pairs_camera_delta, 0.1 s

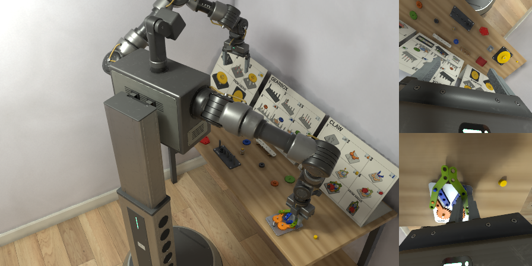R 418 373 1741, 2 77 64, 65 47 -59, 13. L 170 -314 1918, 2 77 64, -78 -38 49, 110. Base. Camera 1449, -2 -77 -64

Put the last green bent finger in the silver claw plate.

R: position x=+0 y=+3 z=+2 rotation rx=+0.0 ry=+0.2 rz=+0.1 grip=-13 | L: position x=+0 y=+0 z=+0 | base forward=+0 left=+0 turn_left=+0.0
